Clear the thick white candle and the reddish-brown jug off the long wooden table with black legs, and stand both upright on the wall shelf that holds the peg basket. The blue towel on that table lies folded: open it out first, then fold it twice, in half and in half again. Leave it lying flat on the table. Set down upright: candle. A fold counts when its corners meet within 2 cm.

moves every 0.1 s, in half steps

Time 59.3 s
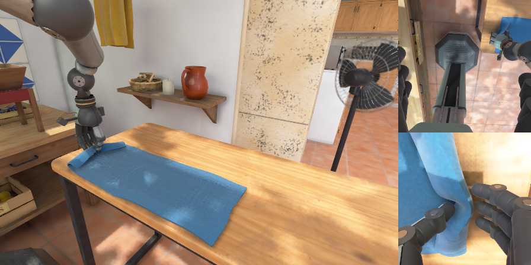C523 R408587420500600500415500552027t500477645i523519646m500522647r477522646e438487360 L374448462500600499585499448126t500576645i523426647m500426647r477426647e297381442

Rt500496500i500506500m500502500r500504500
Ri500502500
R490502506
R477510512
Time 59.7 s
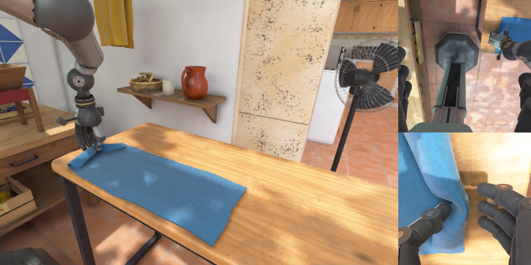C523 R407587421500600500415500552030t500475645i523523646m500523646r477523646e438488360 L374448462500600499585499448126t500576645i523426647m500426647r477426647e297381442

R463510520
R454502527t500499500i500501500m500502500r500501500
R461474524t500495500i500505500m500505500r500505500e497490542
R476442514t500492500i500508500m500508500r500508500e511456537
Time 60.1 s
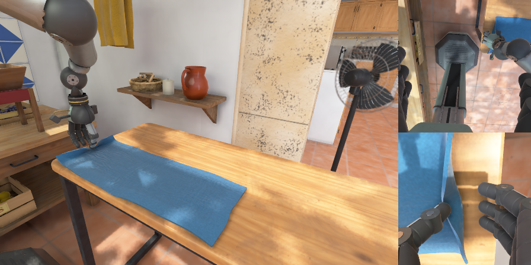C523 R399585426500600500415500552034t500473645i523525646m500525646r477525646e436490368 L374448462500600499585499448126t500576645i523426647m500426647r477426647e297381442

R488420509t500489500i500511500m500511500r500511500e520432533
R492416502t500488500i500512500m500512500r500512500e521424528
R495436501t500488500i500511500m500511500r500511500e514440520
R497470498m500508500e506470510
